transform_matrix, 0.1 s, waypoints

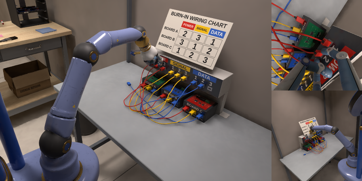R 721 127 1038, 55 1 -83, 83 1 55, 33, tips 0 28 102, 20 11 146, -19 11 146. Base. Camera -133 -618 1569, 59 61 -53, 73 -68 3
matrix: -0.011 0.832 0.554 0.721 1.000 0.005 0.012 0.127 0.007 0.554 -0.832 1.038; gripper: 0.033; thumb: 0.000 0.028 0.102; index: 0.020 0.011 0.146; middle: -0.019 0.011 0.146
base: 0.000 0.000 0.000

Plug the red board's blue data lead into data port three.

matrix: -0.143 0.825 0.547 0.683 0.990 0.120 0.078 0.126 -0.001 0.553 -0.833 1.066; gripper: 0.032; index: 0.020 0.012 0.146; middle: -0.019 0.012 0.146
base: 0.000 0.001 0.000
